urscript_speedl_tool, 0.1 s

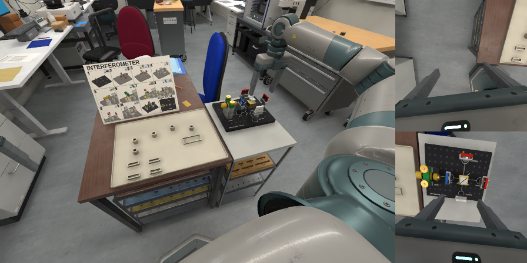R 303 410 632, 0 100 0, 97 0 23, 96. L -542 403 192, 0 100 0, 87 0 50, 128. Camera 1340, 0 74 67, 100 0 0

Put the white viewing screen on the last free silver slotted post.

speedl(in_tool([0.146, -0.026, -0.106, 0.03, -0.03, 0.11]), a=5) # right
rq_move(32) # right
speedl(in_tool([0.000, 0.000, 0.000, 0.00, 0.00, 0.00]), a=5) # left
rq_move(0) # left
